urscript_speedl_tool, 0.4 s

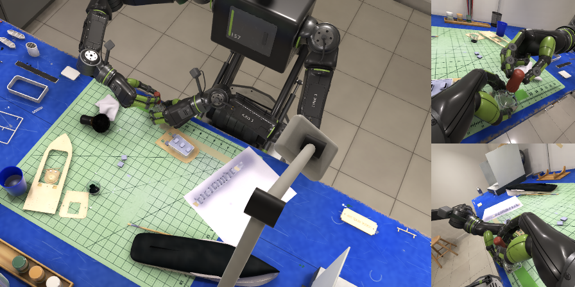R -90 1252 895, 87 46 17, 24 -10 -96, 14, tips 16 34 124, 23 64 126, 6 62 125, -10 43 56, -22 42 50. L -76 1326 893, -60 64 48, 62 0 78, 35, tips 15 -22 124, 23 -72 125, 7 -73 125, -10 -43 56, -22 -42 51. Camera 2110, 7 86 50, 100 -8 0

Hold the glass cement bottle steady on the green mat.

speedl(in_tool([-0.018, -0.004, 0.006, 0.00, 0.00, 0.00]), a=5) # right
rq_move(255) # right
set_thumb([0.000, 0.000, 0.000]) # right
set_index([0.000, 0.000, 0.000]) # right
set_middle([0.000, 0.000, 0.000]) # right
set_ring([0.000, 0.000, 0.000]) # right
set_little([0.000, 0.000, 0.000]) # right
speedl(in_tool([0.000, 0.000, 0.000, 0.00, 0.00, 0.00]), a=5) # left
rq_move(201) # left
set_thumb([0.000, 0.000, 0.000]) # left
set_index([0.000, 0.000, 0.000]) # left
set_middle([0.000, 0.000, 0.000]) # left
set_ring([0.000, 0.000, 0.000]) # left
set_little([0.000, 0.000, 0.000]) # left
